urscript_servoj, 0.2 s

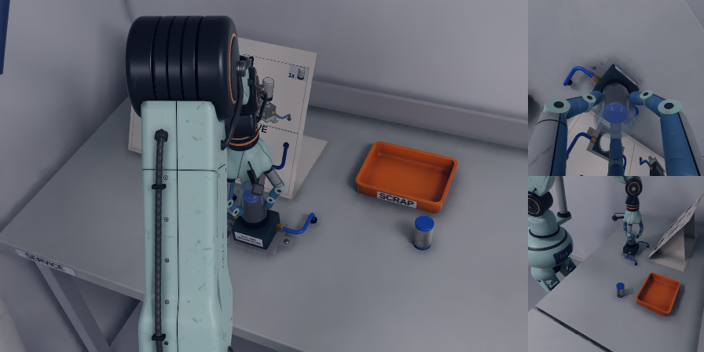R joints -21 23 107 -4 43 -77, 428 172 103, 0 0 -100, -18 98 0, 44, tips 0 -30 146, 25 16 147, -26 15 147. Torso joints 280. Base. Camera -215 -246 917, 61 37 -70, 43 -90 -10
servoj([-0.3732, 0.3973, 1.8716, -0.0674, 0.7474, -1.3352])
rq_move(177)
set_thumb([0.000, -0.030, 0.146])
set_index([0.025, 0.016, 0.147])
set_middle([-0.026, 0.015, 0.147])
set_torso([0.280])
set_base([0.000, 0.000, 0.0000])

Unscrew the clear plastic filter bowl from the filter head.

servoj([-0.3693, 0.3918, 1.8748, -0.0658, 0.7501, -1.5060])
rq_move(204)
set_thumb([0.000, -0.005, 0.136])
set_index([-0.006, -0.006, 0.127])
set_middle([0.006, -0.005, 0.127])
